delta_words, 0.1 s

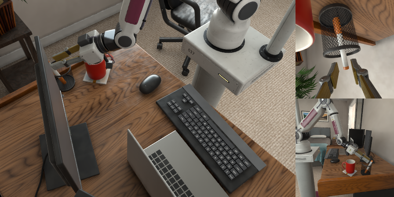R -291 712 642, -89 46 -4, 4 0 -100, 30. Camera 843, 4 82 57, 100 -4 0

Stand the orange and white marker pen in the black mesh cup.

R right 25 up 32 tipaway 0 open 12
